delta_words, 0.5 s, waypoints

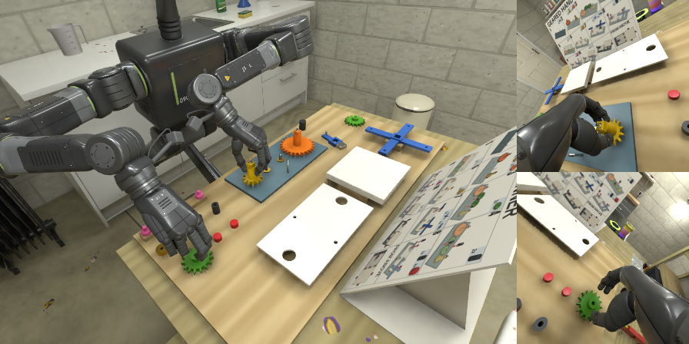R -165 449 333, 0 100 0, 78 0 -62, 40, tips 15 19 125, 24 74 125, 6 75 126, -10 41 66, -22 39 60. L -51 457 566, -1 100 -2, -96 -1 28, 19, tips 16 -28 125, 25 -63 126, 7 -61 126, -10 -43 56, -22 -42 51. Base. Camera 519, -5 64 77, 100 8 0

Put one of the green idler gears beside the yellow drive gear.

R right 0 open 1t500499500i500500500m500500500r500500500l500500499 L right 0 open 22t499509500i499489500m500486500r500503506l501502507 B500500500
